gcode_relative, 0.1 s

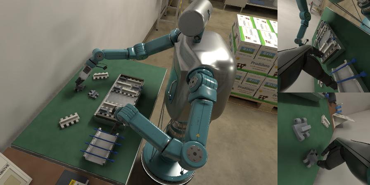R 701 -91 55, 52 -14 -84, 27 96 1, 10, tips 15 29 125, 15 65 125, 7 43 74. L 440 272 127, 42 1 -91, 0 100 1, 96, tips 15 12 123, 21 -106 124, 4 -106 125. Base. Camera 370 902 911, -4 -74 -67, -100 -2 8

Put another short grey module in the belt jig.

T1 G91 G1 X0.0 Y-0.1 Z-4.1 A0.0 B0.0 C0.0 S10.7
